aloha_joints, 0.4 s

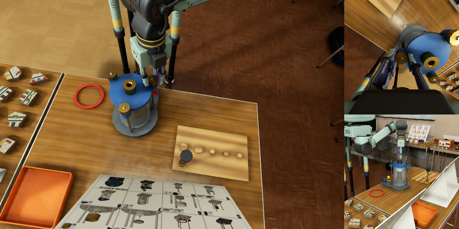R joints -86 112 65 127 58 95 98, 548 85 984, 0 0 -100, 57 -82 0, 28. Torso joints 612. Base. Camera 883 134 1457, -43 4 -90, -8 99 8
[-1.500, 1.954, 1.139, 2.209, 1.012, 1.661, 1.713, 0.23, 0.612, 0.000, 0.000, 0.000]

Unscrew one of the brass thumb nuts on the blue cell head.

[-1.498, 1.941, 1.133, 2.209, 1.016, 1.675, 1.018, 0.15, 0.614, 0.000, 0.000, 0.000]
